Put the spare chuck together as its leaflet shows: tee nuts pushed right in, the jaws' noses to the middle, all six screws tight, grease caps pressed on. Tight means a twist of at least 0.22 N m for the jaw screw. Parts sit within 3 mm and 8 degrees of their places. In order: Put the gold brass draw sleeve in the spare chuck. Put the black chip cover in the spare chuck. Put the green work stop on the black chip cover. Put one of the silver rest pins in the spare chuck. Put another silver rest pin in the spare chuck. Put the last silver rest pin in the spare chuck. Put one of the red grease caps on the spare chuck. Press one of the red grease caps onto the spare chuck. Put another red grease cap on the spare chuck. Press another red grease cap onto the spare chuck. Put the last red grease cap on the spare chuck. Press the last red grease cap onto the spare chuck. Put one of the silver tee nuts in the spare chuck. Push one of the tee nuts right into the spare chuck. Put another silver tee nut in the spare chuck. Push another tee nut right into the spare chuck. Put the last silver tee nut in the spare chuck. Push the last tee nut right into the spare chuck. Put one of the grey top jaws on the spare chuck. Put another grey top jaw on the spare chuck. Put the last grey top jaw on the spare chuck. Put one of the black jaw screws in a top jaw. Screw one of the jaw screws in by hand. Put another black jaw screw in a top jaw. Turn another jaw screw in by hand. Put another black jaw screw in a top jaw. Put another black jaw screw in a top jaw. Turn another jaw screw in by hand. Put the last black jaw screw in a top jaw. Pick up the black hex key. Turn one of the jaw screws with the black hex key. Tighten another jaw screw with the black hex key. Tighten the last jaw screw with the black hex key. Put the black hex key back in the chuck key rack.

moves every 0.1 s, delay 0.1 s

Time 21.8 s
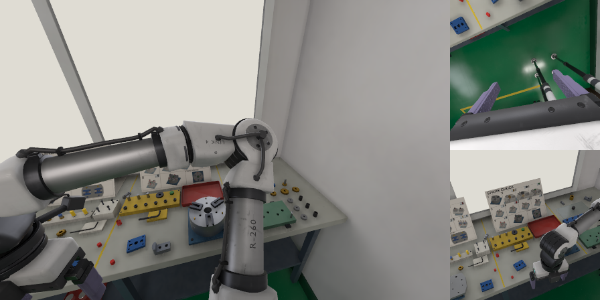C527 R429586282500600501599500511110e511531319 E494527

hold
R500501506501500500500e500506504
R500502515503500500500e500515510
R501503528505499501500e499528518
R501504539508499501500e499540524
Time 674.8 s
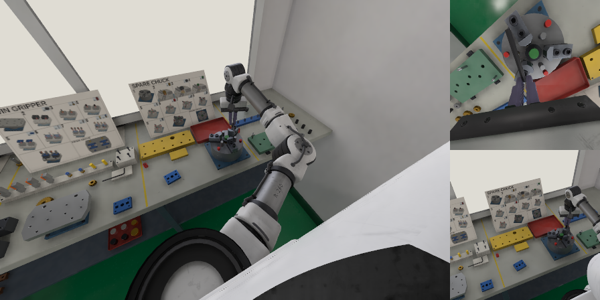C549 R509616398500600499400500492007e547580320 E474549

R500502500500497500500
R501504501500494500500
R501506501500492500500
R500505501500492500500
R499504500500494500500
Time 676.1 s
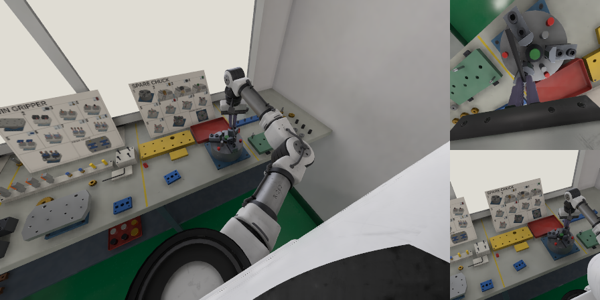C549 R509620398500600499400500492007e547583320 E474549

hold
R500501500
R501502499e503496498
hold
hold
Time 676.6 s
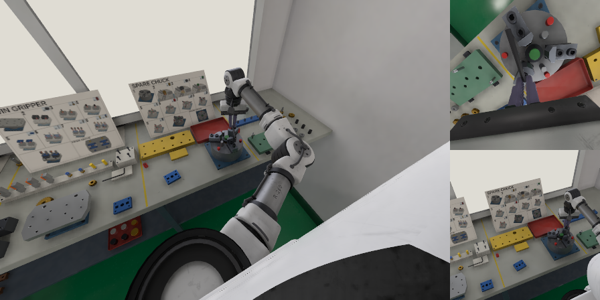C549 R510620398501600499400501492007e548582320 E474549

hold
R500500500500510500500e502490499
R500500500500522500500
R500499500500536500500
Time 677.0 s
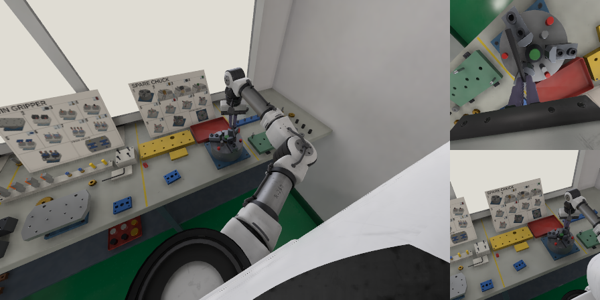C549 R509621398500600499400500502007e549580319 E474549

R500500500500545500500
R500500500500550500500
R500500500500551500500e501495499
R500500500500551500500
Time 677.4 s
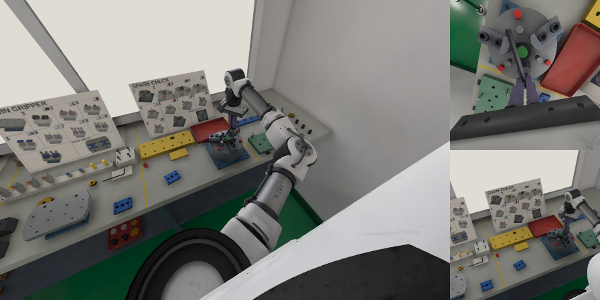C549 R509621398500600499422500562007e548581319 E474549

R500500499500551500500
R499500499500551500500e501495500
R500500500499551500500
R500499500499551500500
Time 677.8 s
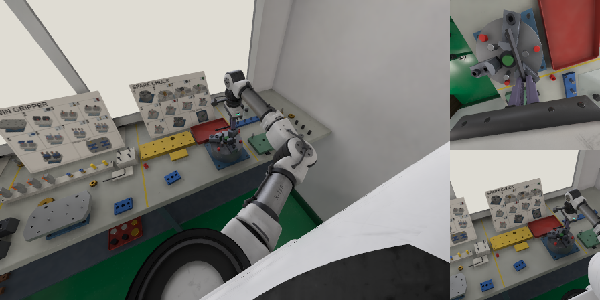C549 R509621399500600500484500599007e549580319 E474549

R500499500500551500500e501495500
R499499500500551500500
R500499499500552501500
R499499500500551501500e500501500
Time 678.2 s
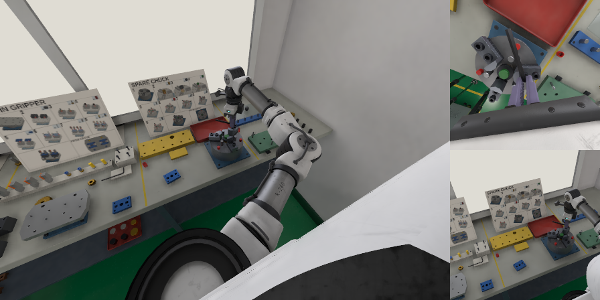C549 R509618399499600500555500583007e549577319 E474549

R500500500500551500500
R500500500500551500500
R500500500500551500500e500503500
R500500500500551500500
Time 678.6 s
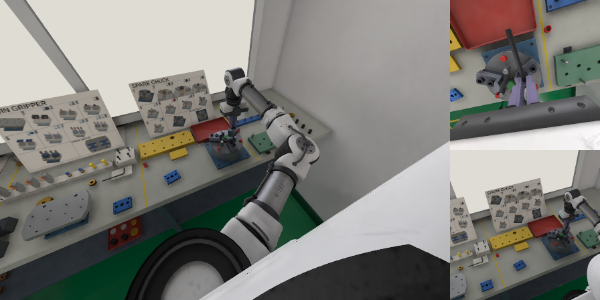C549 R509620399500600501597500524007e549579319 E474549

R500500500500552500500
R499500501500552500500e500498500
R500500501500551500500e502488498
R500500500500551500500
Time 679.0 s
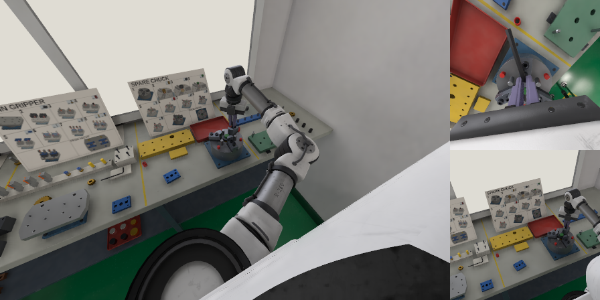C549 R510617399501600500587500451007e548576320 E474549

R500500500501551500500e502497498
R500501500500551500500
R500500500500551500500e500501500
R500501500500551500500
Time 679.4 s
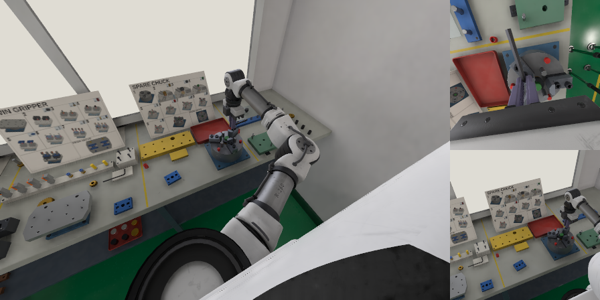C549 R510622399500600500532500405007e549580319 E474549

R500500500500551500500e501502500
R500500500500552500500
R500500500500550500500
R500499500500541500500e500500500
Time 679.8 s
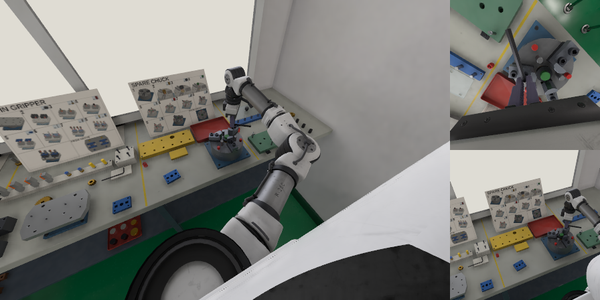C549 R510618398500600500459500409007e549578319 E474549

R500500500500530500500
R500499500500516500500
R500500500
hold
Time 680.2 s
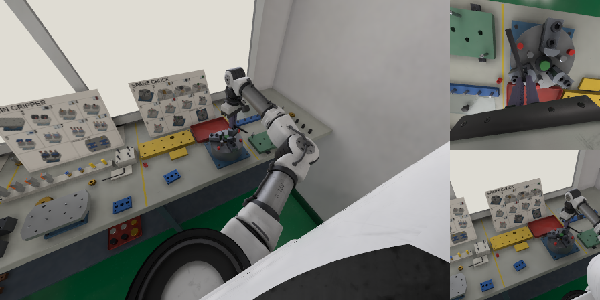C549 R510619398500600499429500430007e549579319 E474549

R500500500500500499500
hold
hold
R500500500500497500500
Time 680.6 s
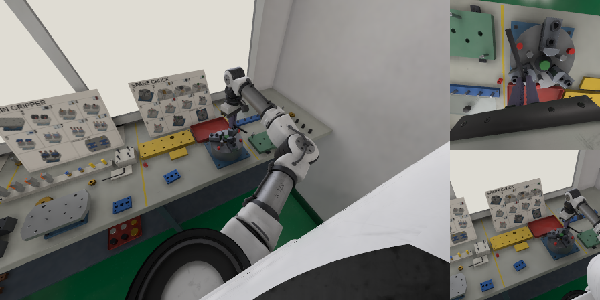C549 R510619398501600499429500430007e548579320 E474549

R500499500500495500500
R500497500500496500500
R500495500
R500494500
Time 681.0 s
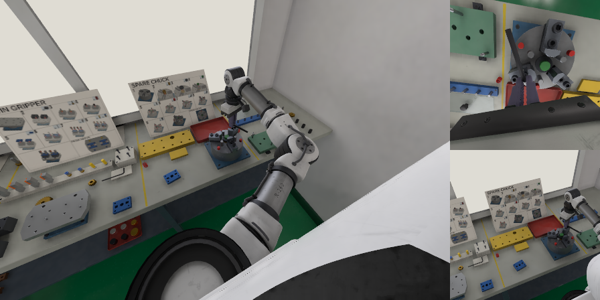C549 R510619398501600499433500426007e548579320 E474549

R500495500
R500497500
hold
hold
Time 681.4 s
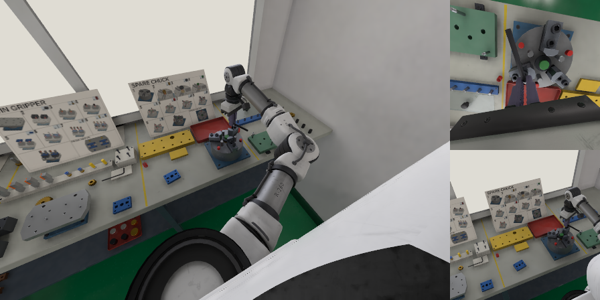C549 R510617398501600499433500426007e548578320 E474549

R500500500500490500500
R500500500500478500500
R500500500500464500500e502496499
R500500500500454500500
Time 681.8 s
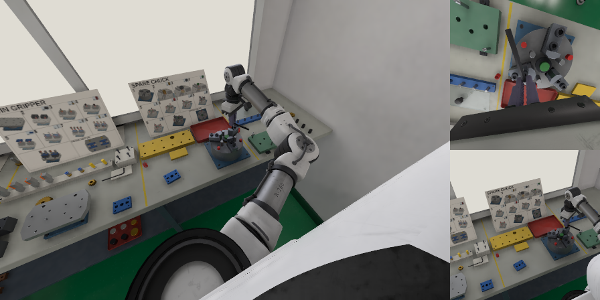C549 R510617398501600500450500414007e548578320 E474549

R501499499500450500500
R500499500500449501500e501497499
R500500500500449500500
R500501500500449500500
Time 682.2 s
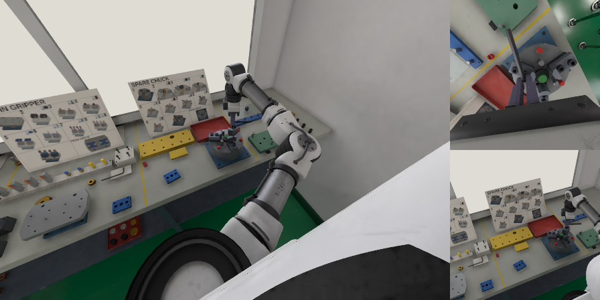C549 R510618399500600500520500402007e549577319 E474549

R500502500500449500500
R500500501500449500500
R499499500500448500500
R499499500500448500500
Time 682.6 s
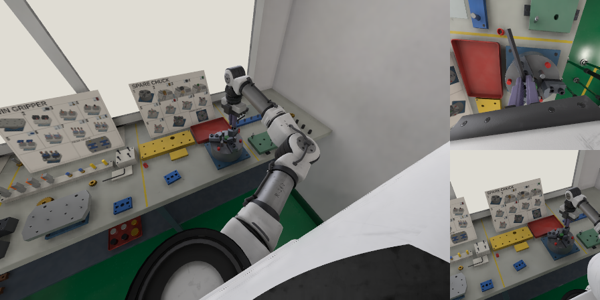C549 R510618399500600501581500441007e548579320 E474549

R500500500500449500500
R501500500500449500500
R500500500500449500500
R500500500500448500500
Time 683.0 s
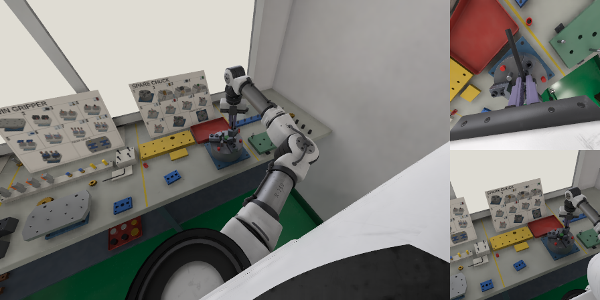C549 R509618399499600501599501512007e548579320 E474549

R500500500500448500500
R500500500500449500500
R500500500500449500500
R500500500501449500500
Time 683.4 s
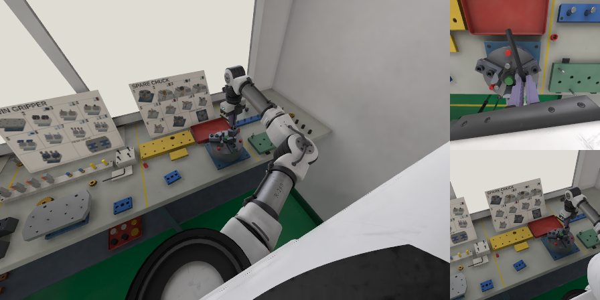C549 R509618399499600500565501576007e548580320 E474549

R500500500501449500500
R500500500500448500500
R500500500500448500500
R500500500500449500500
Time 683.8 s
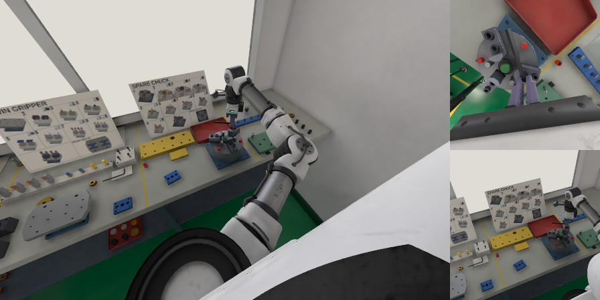C549 R509618399499600500495500600007e548580320 E474549

R500500500500449500500
R500500500500448500500
R500500500500448500500
R500500500501451500500
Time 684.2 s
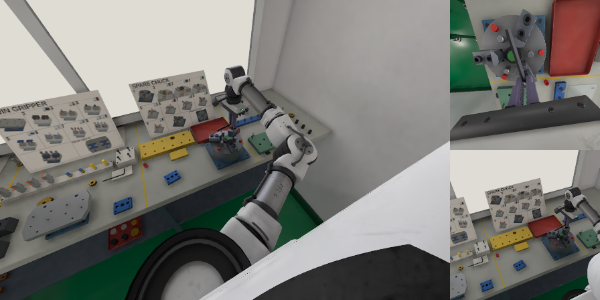C549 R509618398499600499428500570007e548580320 E474549

R500500500501459500500
R500500500500470500500
R500499500500484500500
R500499500500494500500
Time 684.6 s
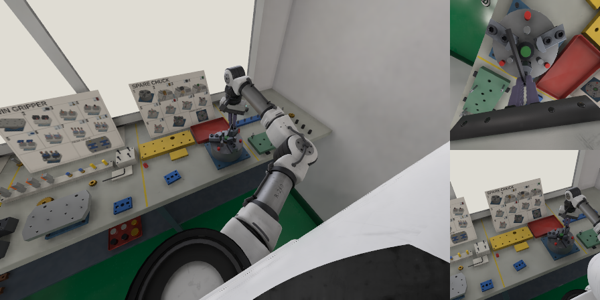C549 R509618398500600499403500524007e548580320 E474549

hold
hold
R500502500500496500500
R501503500500491500500
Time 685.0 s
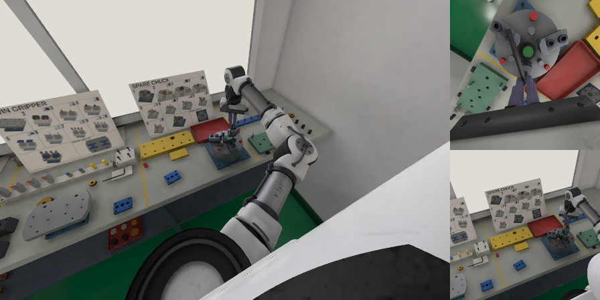C549 R509618398500600499402500521007e548580320 E474549

R501504500
R500503501
R500502501500504500500
R500502500500509500500
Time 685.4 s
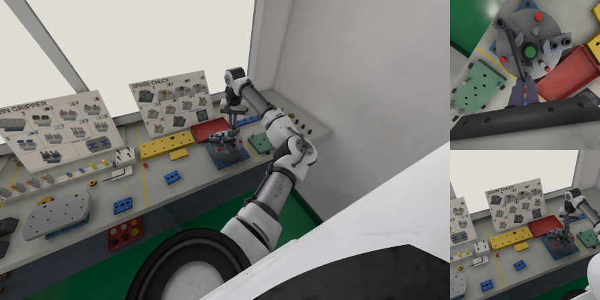C549 R509619398500600499401500514007e548581320 E474549

R500502500500513500500
R500502500500513500500
R500501500500508500500
R500501500500503500500
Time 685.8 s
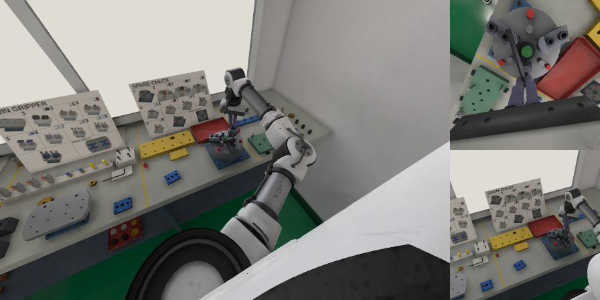C549 R509620398500600500405500530007e548582320 E474549

hold
hold
R500502500
R500503499
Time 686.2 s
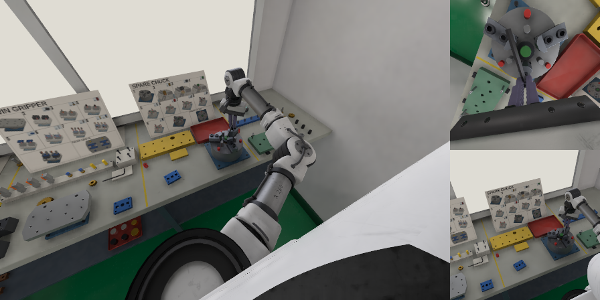C549 R509620398500600500405500531007e548582320 E474549

hold
hold
hold
hold
R499501500499511500500
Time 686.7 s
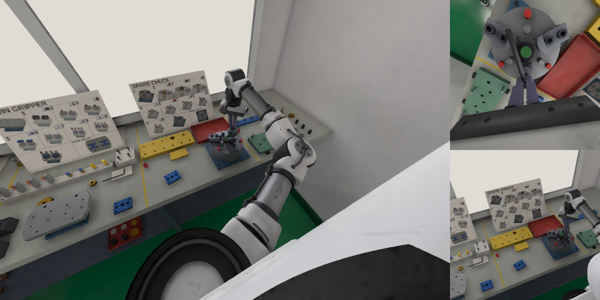C549 R509621398500600500405500531007e548583320 E474549

R499501500499523500500
R500500500500535500500
R500500500500545500500
R500500500500550500500
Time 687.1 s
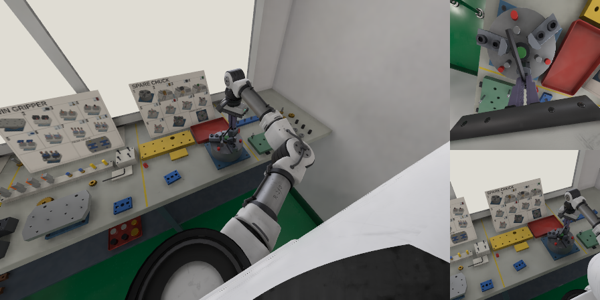C549 R509621398500600499424500564007e547585320 E474549

R500500500500551500500
R500500500500551500500
R499500500500551500500
R499500500500551500500
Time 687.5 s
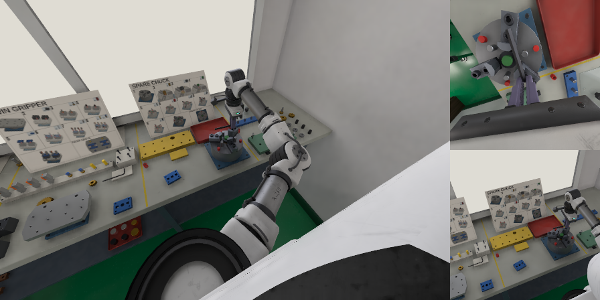C549 R509621399499600500487500599007e546588320 E474549

R499500500500550500500
R500500500500550501500
R500500500500551501500
R500500500500551500500
